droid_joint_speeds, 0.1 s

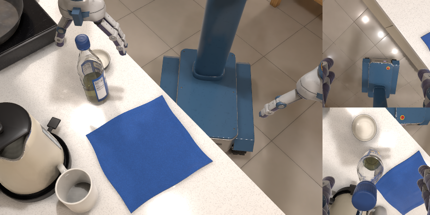R joints 168 32 100 -34 -69 -85, 490 -386 210, 1 0 -100, -1 100 0, 126, tips 0 -75 146, 12 74 147, -12 74 147. L joints 142 -17 68 14 -72 97, 618 87 188, 0 0 -100, 1 -100 0, 126, tips 0 75 145, 12 -74 147, -12 -74 147. Torso joints 727. Camera 967 -191 765, -50 -3 -86, -9 100 2

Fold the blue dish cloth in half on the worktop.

[0.01, 0.01, 0.01, -0.01, 0.00, 0.01, 0.00, 0.000, 0.000, 0.000, 0.000, 0.000, 0.000, 0.000, 0.000, 0.000, 0.01, -0.01, 0.01, 0.01, 0.00, 0.00, 0.00, 0.000, 0.000, 0.000, 0.000, 0.000, 0.000, 0.000, 0.000, 0.000, 0.000]
